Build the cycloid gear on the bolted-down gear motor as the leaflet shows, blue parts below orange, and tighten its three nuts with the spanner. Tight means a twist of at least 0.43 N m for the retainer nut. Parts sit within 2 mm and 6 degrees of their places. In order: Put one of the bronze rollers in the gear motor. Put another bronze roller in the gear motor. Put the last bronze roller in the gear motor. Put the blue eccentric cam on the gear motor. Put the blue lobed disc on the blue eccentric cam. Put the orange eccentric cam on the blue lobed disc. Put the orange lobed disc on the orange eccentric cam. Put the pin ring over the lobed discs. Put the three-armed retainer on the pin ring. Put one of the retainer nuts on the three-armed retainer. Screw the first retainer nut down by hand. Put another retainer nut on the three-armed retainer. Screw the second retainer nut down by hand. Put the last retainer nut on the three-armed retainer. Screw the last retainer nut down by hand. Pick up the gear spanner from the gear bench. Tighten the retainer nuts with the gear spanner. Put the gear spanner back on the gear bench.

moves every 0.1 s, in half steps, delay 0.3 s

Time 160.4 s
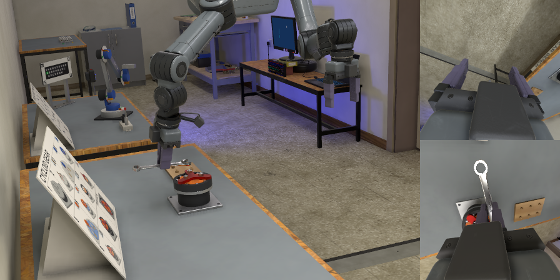C518 R459639628481596522462472588013e504538671 L595614674500600500416500446094e588579762

hold
hold
hold
hold
R500508498500498500500
R500514498
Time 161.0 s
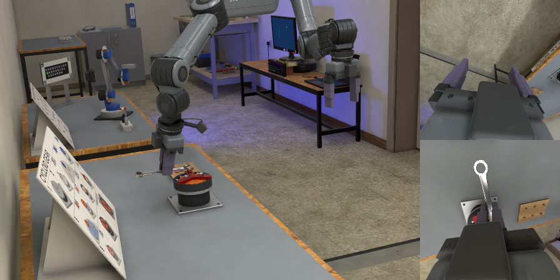C518 R460642626481596523461471587013e498539669 L595614674500600500416500446094e588580762

R498510500
R498504502
R498500502
R499500504498500498500
R499504504488498490500
